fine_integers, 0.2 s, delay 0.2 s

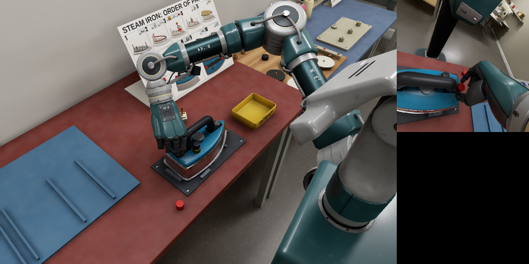R 444 -88 106, 0 -1 -100, -82 57 0, 15, tips 15 26 124, 15 68 126, 6 44 74, -10 40 66, -21 39 60. Base. Camera 113 308 707, 38 -57 -72, -83 -56 0
44394,-8759,10564,14588,-27744,104,1453,1460,2634,12441,1528,6815,12597,627,4360,7401,-1023,3999,6597,-2126,3882,5967,0,0,0

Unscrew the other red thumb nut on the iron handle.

44425,-8750,10573,14013,-28044,83,1079,1510,2934,12441,1528,6315,12546,616,4298,7347,-1031,4022,6557,-2102,3879,5968,11,1,-1
